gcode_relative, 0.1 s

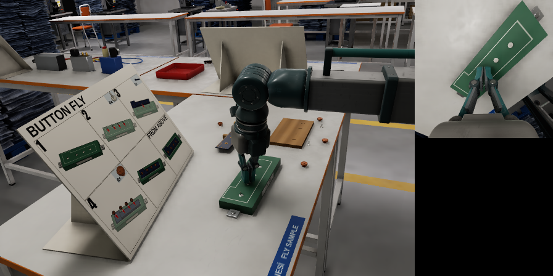R 685 260 40, 16 -8 -98, -48 -88 0, 1. Base. Camera 262 778 468, 65 -62 -44, -71 -70 -8

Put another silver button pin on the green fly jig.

G91 G1 X0.0 Y0.0 Z0.0 A0.0 B0.0 C0.0 S0.0
